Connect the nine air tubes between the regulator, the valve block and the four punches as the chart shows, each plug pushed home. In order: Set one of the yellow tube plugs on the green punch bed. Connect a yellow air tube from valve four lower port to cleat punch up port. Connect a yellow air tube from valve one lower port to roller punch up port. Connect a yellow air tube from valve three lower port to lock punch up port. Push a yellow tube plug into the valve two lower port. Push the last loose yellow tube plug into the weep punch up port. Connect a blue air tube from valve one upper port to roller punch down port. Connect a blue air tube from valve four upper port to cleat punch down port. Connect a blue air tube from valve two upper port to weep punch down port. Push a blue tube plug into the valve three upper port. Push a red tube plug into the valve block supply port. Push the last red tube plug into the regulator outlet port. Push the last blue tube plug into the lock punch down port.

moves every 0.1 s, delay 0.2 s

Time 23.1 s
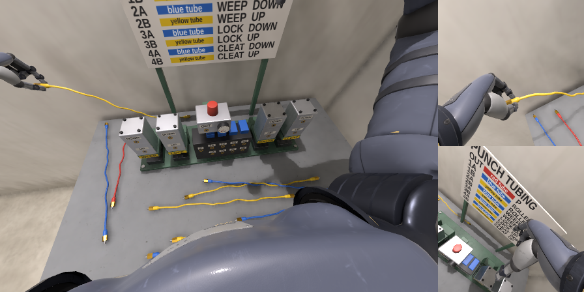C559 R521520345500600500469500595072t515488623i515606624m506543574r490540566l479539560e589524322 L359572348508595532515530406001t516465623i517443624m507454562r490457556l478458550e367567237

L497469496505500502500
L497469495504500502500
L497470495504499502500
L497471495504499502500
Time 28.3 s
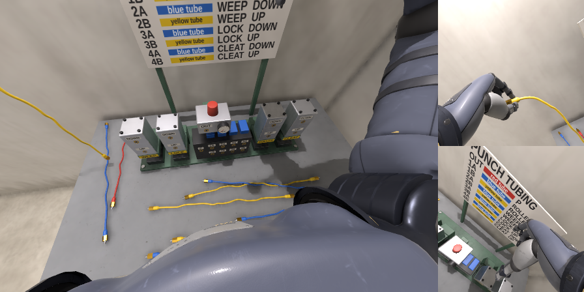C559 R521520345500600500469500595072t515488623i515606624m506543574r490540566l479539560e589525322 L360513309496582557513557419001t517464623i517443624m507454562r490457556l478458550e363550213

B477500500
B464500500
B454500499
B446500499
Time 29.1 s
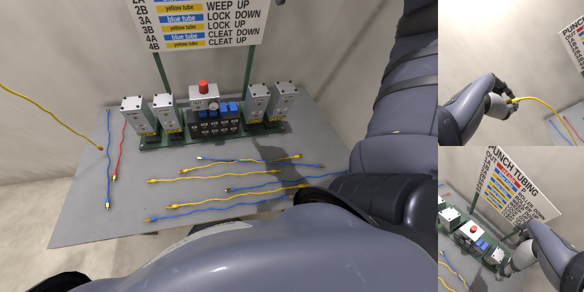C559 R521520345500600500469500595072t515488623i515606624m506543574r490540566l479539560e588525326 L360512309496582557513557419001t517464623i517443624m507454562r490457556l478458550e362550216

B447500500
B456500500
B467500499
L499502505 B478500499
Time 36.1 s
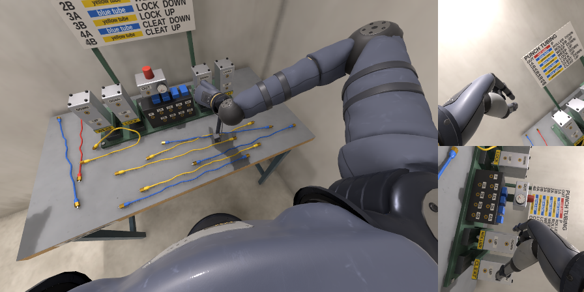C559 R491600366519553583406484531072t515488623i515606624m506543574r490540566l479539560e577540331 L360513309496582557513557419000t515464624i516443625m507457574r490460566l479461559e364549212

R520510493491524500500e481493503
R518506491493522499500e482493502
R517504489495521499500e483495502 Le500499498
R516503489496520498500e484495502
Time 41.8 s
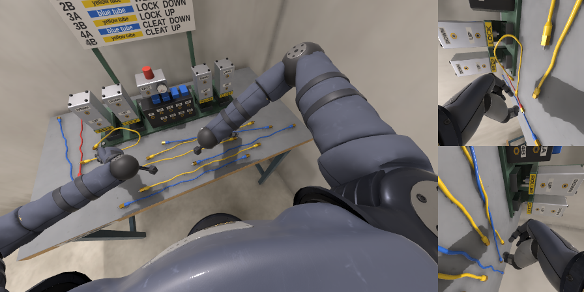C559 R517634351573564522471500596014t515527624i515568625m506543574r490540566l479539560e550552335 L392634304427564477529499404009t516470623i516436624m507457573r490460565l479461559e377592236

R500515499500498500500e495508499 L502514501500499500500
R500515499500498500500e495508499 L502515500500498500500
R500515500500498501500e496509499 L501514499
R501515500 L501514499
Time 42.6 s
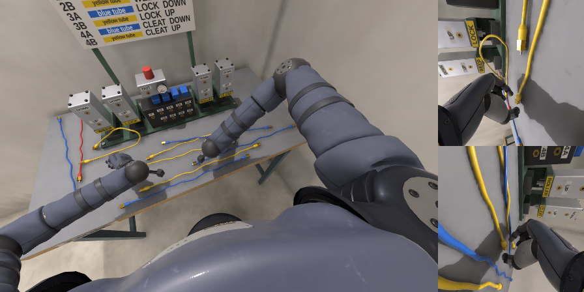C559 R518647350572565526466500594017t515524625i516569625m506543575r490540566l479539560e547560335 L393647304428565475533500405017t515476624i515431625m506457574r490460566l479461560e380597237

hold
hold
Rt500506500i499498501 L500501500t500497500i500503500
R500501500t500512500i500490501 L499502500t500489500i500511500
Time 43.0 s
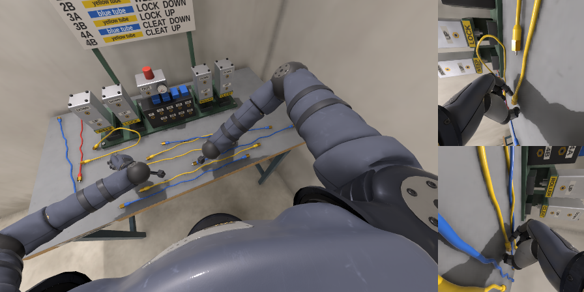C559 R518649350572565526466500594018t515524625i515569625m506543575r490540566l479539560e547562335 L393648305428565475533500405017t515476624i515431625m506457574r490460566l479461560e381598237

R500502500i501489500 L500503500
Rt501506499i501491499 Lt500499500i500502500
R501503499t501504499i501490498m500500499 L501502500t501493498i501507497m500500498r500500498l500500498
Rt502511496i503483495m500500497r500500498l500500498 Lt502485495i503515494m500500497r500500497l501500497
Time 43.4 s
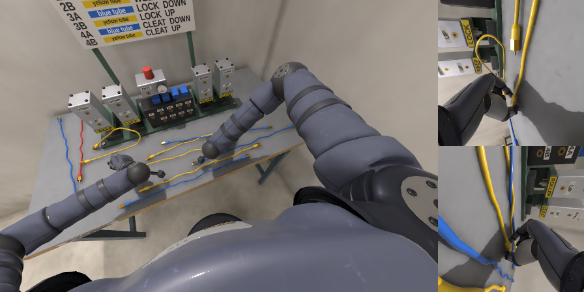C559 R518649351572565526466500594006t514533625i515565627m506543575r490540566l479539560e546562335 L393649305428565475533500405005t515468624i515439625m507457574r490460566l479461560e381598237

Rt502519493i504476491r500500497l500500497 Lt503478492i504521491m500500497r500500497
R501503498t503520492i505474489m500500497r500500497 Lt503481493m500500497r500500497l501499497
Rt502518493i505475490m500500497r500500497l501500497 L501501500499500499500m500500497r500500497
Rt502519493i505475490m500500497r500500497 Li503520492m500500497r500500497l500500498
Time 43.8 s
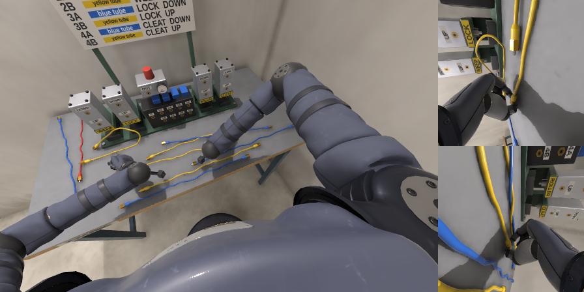C559 R518649351572564526466499594001t515537623i515563626m506544572r490540565l479539558e546562335 L393649305427564475533501405002t515465623i516440625m507457572r490460563l479461557e381598238

Rt502519492i503474489m500500497r500500497l501501498 Lm500500497r500500497l500500498
Rm500500497r500500497l500500498 Lt502485495i503517494m500500497l500500498
Ri496477490m500500497l500500498 Lt501492498i502510497m500500497r500499497l500499498
Rt506518493m500500497r500501497l500500498 Lt501489496i502512496m500500497l500499498
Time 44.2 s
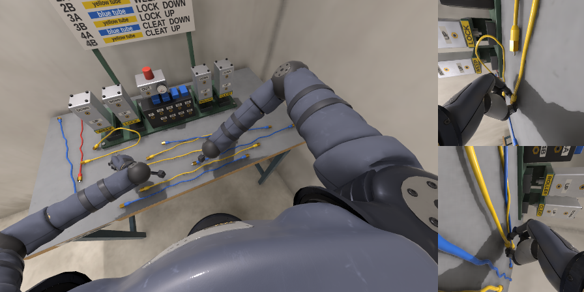C558 R518647352572564527467497594000t512538623i524560626m506544569r490540561l479539555e546561335 L393649305428565475533500405002t515465623i516440624m507456568r490460560l479461554e381598238

Lt502485495i502513496m500500497
Rt505519493m500501497l500501499 Lt502482494i502515495m500499498r500499499l500499499
Lt502480493i503517493l500499499
R501502499t502518493i504477491r499501499l500501499 Li503518492m500499499r499499499
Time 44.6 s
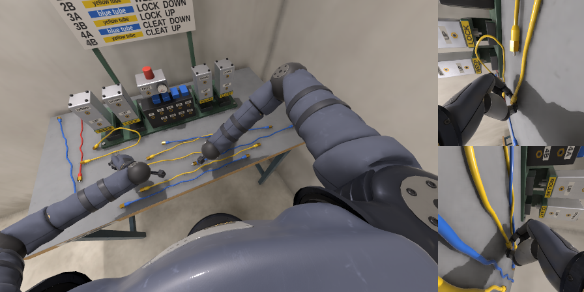C559 R517649351572564526466499594001t512536623i515561626m506544565r490540558l479540552e546562335 L394649305428565475533500405003t515467624i516441624m507456564r490459557l479459552e381598238

R500498499 L500498500r499499499
R499493498t501518494r500501499l500501499 L501493500i503518493
R497485499t501515495i503481493r500502499 L502485501t503483494i503515495r500499499
R496480499500499500500t500509497i502487496e499485501 L504481501t502490497i501508498r500499499
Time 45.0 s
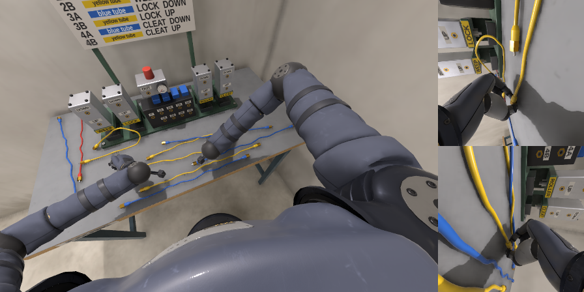C559 R517649350572565526466500594002t512536623i515561626m506545563r490541557l478541551e546562334 L394649305428565475533500405003t514466624i516441624m507455563r490458556l478458551e381598238

R497480501500496500500t502507498i502490497 L509483504500503500500t502492498i501507498
R498483503500493499500t503508498 L513487508500506500500t501493498r500499500
R500487505500492499500i502491497 L516491510500508500500
R501488506500491500500 L518493511500509500500
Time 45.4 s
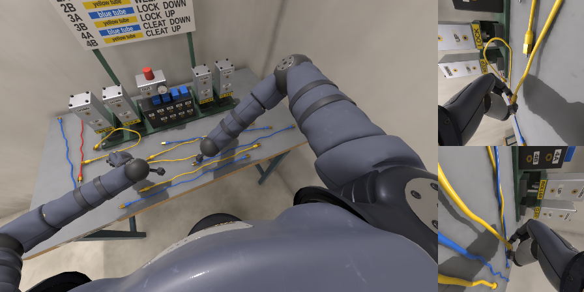C559 R516642350571565528464500593003t509534624i516560626m506545563r490543556l478542551e547557335 L396643306428565476531500405004t515466624i516440625m507455563r490457556l478458551e381597239

R501488506500490500500e516489500 L518495512500509500500
R501488506500489500500t502510497e522495500 L517495512500509500500
R502488506500490500500e526499499 L517495512500510500500
R502488507500490501500e526498498 L517495513501510500500e502497510
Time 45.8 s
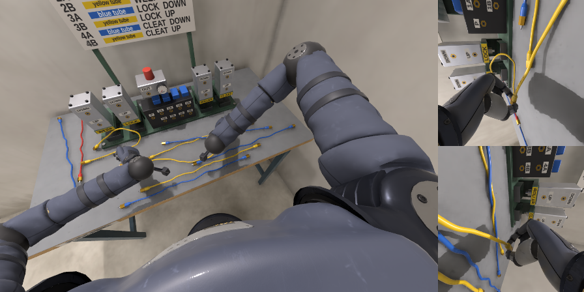C559 R516636353567564537451500587003t510534624i517559625m506545563r490543556l478542551e552550335 L403639311425565486518500402004t515466624i516440625m507455563r490457556l478458551e382597242

R501489507500490501500t502511497i501490497e526499497 L517495512500509500500
R501488507500489500500e526499496 L517494511500509500500
R501488506500489500500e528500495 L517496510500510500500
R502487507500490500500e528499494 L517496510501510499500
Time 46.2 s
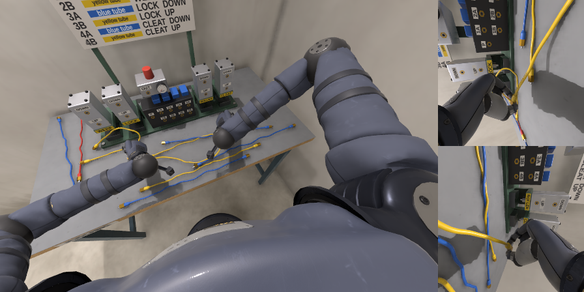C559 R516630356560565547438500578003t509534624i517559626m506545563r490543556l478542551e563548335 L410636317424565497504500400004t515466624i516440625m507455563r490457556l478458551e383596247

R502489506500490500500t503513497i501487496e528501493 L517496510500510499500
R501488507500490500500t503510498i501490497e528501492 L517494512500510500500
R501488507500490500500t503511497i501489496e528502491 L517494513500510500500
R501488507500489500500t503508498i501490497e527503490 L516494513500509500500
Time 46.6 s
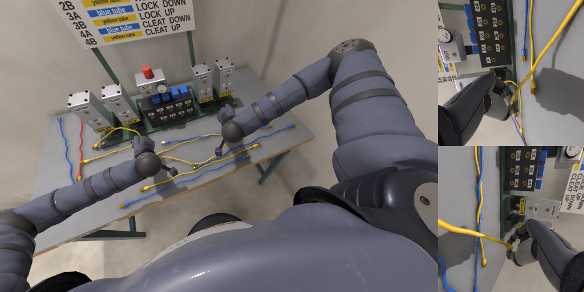C559 R516625360552564556426500568002t509535623i516560626m506545563r490543556l478542551e575549332 L417634322424565508489500401004t515466624i516440625m507455563r490457556l478458551e384595250

R501488507500489501500t503509497 L516495512500509500500
R501488507500490501500t504511497i502489497 L517495512500510500500
R501489507500490500500t503509498i501491497e521497489 L516496512500510499500
R501492507500489500500t504506499i501493498m500500501r500500501l500500501e522502488 L515497512500510499500
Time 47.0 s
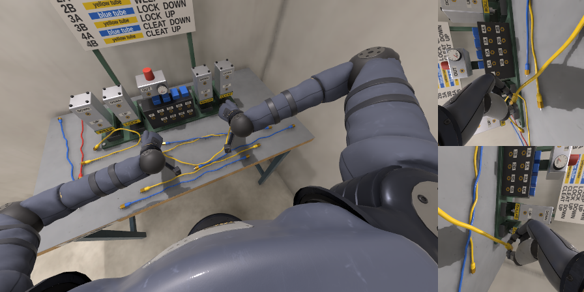C559 R516621363542565564416500555003t508535624i516560626m506545563r490543556l478542551e587550328 L425633328426565519475500403004t515466624i516440625m507455563r490457556l478458551e386595253

R502493507500489500500m500500502e521500487 L516498512500509500500t501491498i502509497
R502493508500490500500r500499502l501499502e516496490 L517499513501509500500t501490497i501510497
R502496507500490500500t502508498i500492498e515497490 L517501512500510500500
R501495507500490501500t502506498i500493498m500500501e515495490 L517499512500510500500
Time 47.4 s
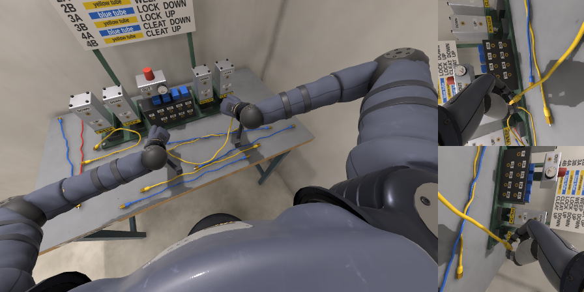C559 R516616366531564570409500541003t510534624i516560626m506545564r490543557l478542552e596548323 L432631334430565530461500408001t515465623i516442625m507455563r490457556l478458551e387594257

R502500506500490501500t502508498e512498491 L517502511500510499500t501494498i501507498
R502500508500489500500t502505499i501494498m500500501r500500501 L517501512501510499500
R502501508500489500500m500500502l500500501e508494493 L516503512500509500500t501493498
R501501507500490500500e507495494 L516504512500509500500t502491498i502508497
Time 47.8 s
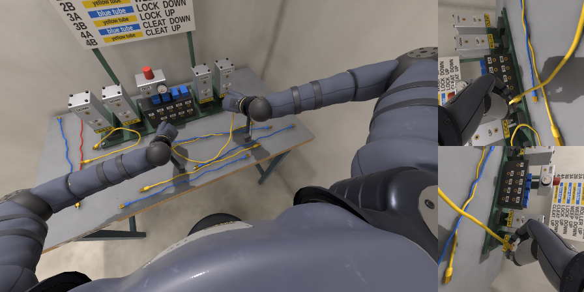C559 R516615370520564574404500527004t511534624i516560626m507545565r490542558l479541553e602547319 L440632340435565540448500415000t515464623i516443625m507455563r490457556l478458551e389593260

R501501508500490500500t501507498i501493498e506497495 L516503512500510500500t502492498i501507498
R502501508500490500500 L516502512500510500500t502491497i501508497
R502502507500490500500t501508498m500500499 L517502512500510499500t502492498
R502502508500489501500r500500499l500500499 L517502511500510499500t502491497i501509497
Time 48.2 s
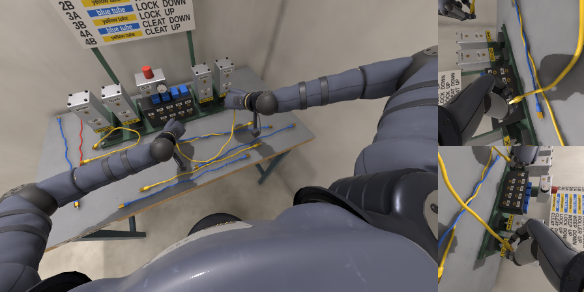C559 R516615373508564576401500511004t512533624i516560626m507544567r490542559l478541554e605544317 L447632346441565549436500423000t514464624i517443625m507455563r490457556l478458551e391592263

R502501509500489501500i501492498 L516502512500510500500t502492498i501508498
R502501508499490500500m500500499 L516502513500509500500
R501501507499490500500 L516502513501509500500
R501500507500490500500 L515502513501510500500
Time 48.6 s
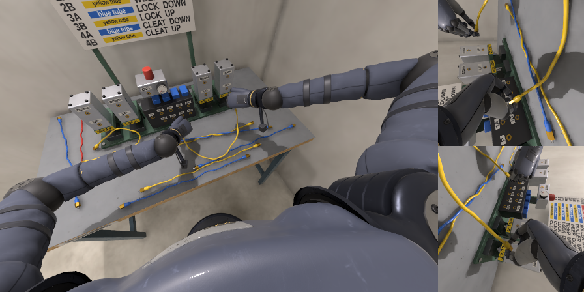C559 R516616377496564577400500494004t512534624i516560626m507545566r490542558l478541553e607544315 L455634351449565557425500434000t515464624i516443625m507455563r490457556l478458551e393591267

R502501507500490500500 L516503512500510499500t501493498i501507498
R502501508500489500500t502506498i501494498m500500501 L517503512500510499500e506493512
R502501508500490500500r500500501l501500501 L517503512500510500500t501494498i501506498
R501500509500490500500 L515503513500509500500
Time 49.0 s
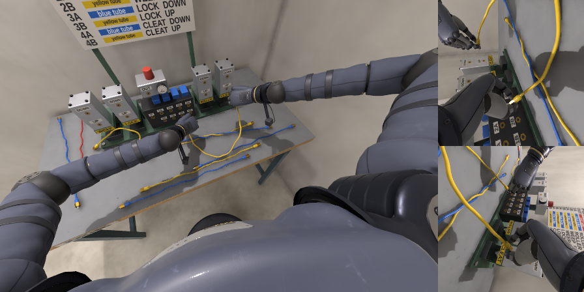C559 R517616380484565575402500479004t512534624i516560626m507545565r490542558l478541553e606543315 L462635358458565564417500445000t515464624i516443625m507455563r490457556l478458551e396590270

R500500511500491500500t501507498i501493498 L511503514500508500500t501495499i501505498m500500501r500500501l500500501
R498501512500493500500t500510497i501491497m500500499r500500499 L507504515500506500500m500500502r500501501
R494502516500495500500m500500498r500501498l500501498 L500505517500504499500
R492503518t500510497i501490497 L494506517t501493498i501506498
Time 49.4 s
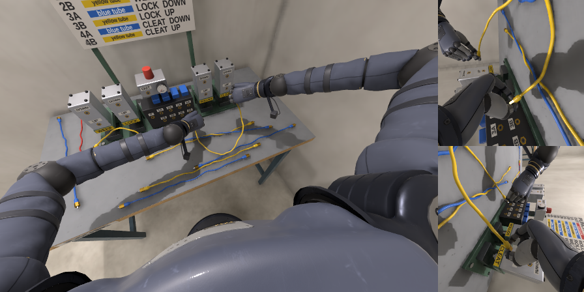C559 R517616384473564571406500465004t512534624i516560626m507545566r490542559l479541554e604542317 L469636364467565569410500457001t515464624i516443625m507455563r490457556l478458551e399587276

R493502515m500500498r500501498 L491505514
R495501511t501511497 L494503510
R498500505t501510497l500500499 L497501505
R499499501
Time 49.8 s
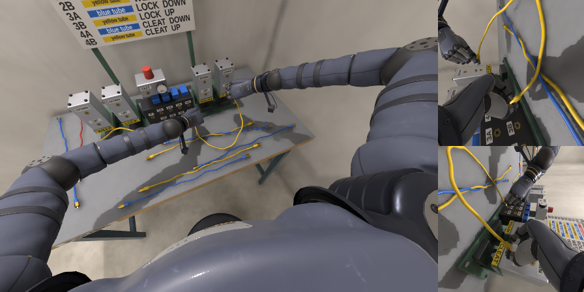C559 R514617391470565570408500460003t511534624i516560626m507545564r490543557l478541552e598543321 L468639371470565570408500460000t515464624i516443625m507455564r490458557l478458552e401585278

hold
hold
hold
L500500500500500501500
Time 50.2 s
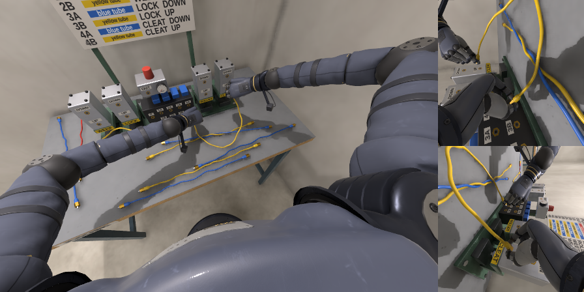C559 R513617392470565570408500460003t510534624i516560626m507545564r490543556l478541551e597544322 L467639372470565570408501460000t515464624i516443625m507455564r490458557l478458552e401585278

hold
hold
hold
Rt502509498i502491497
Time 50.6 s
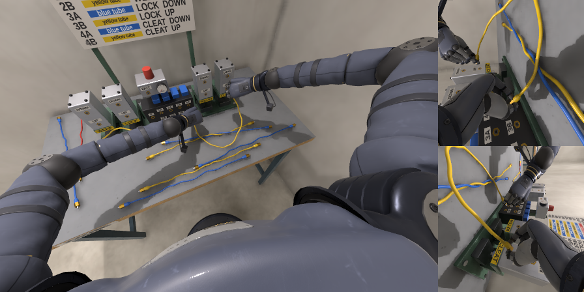C559 R513617392470564570408500460003t510534624i516560626m507545564r490543556l478541551e597544322 L467639372469565570408500460000t515464624i516443625m507455564r490458557l478458552e402585279

hold
hold
hold
hold
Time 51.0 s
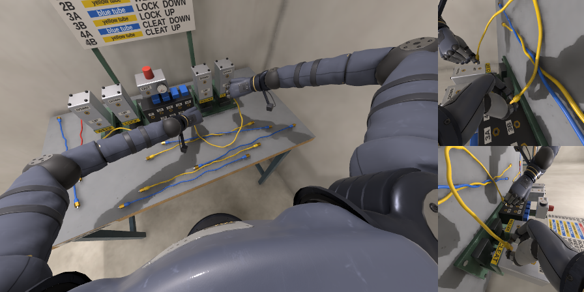C559 R513617392470564570408500461003t510534624i517560626m507545563r490543556l478541551e597544322 L467639372469565570408500460000t515464624i516443625m507455564r490458557l478458552e402585279

hold
hold
Rt502508498
hold
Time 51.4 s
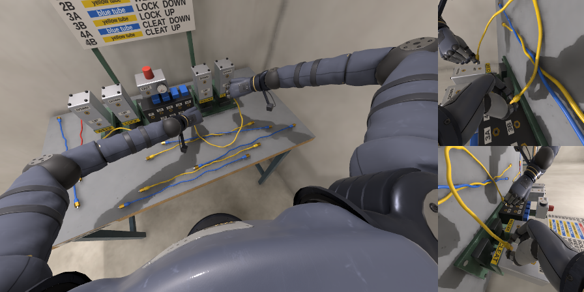C559 R513617392470564570408500461003t510534624i517560626m507545563r490543556l478541551e597544322 L467639372469565570408500460000t515464624i516443625m507455564r490458557l478458552e402585279

hold
hold
hold
hold
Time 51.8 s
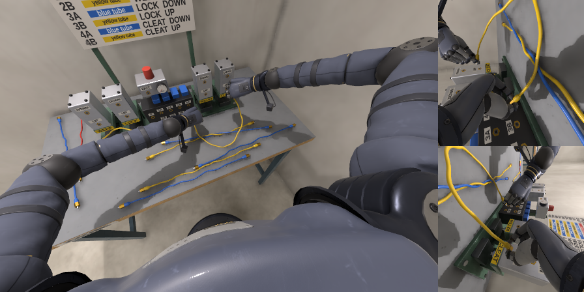C559 R513617392470564570408500461003t510534624i517560626m507545563r490543556l478541551e597544322 L467639372469565570408500460000t515464624i516443625m507455564r490458557l478458552e402585279

hold
hold
hold
hold
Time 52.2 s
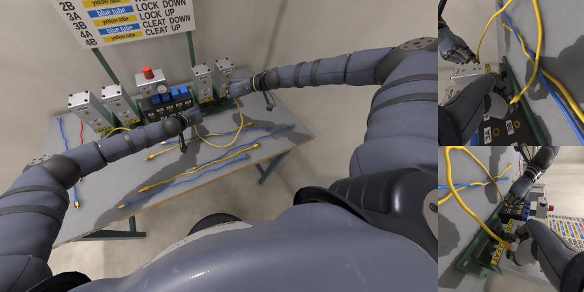C559 R513617392470564570408500461003t510534624i517560626m507545563r490543556l478541551e597544322 L467639372469565570408500460000t515464624i516443625m507455564r490458557l478458552e402585279

hold
hold
hold
hold
R500500501499501500500 L500500501499499499500
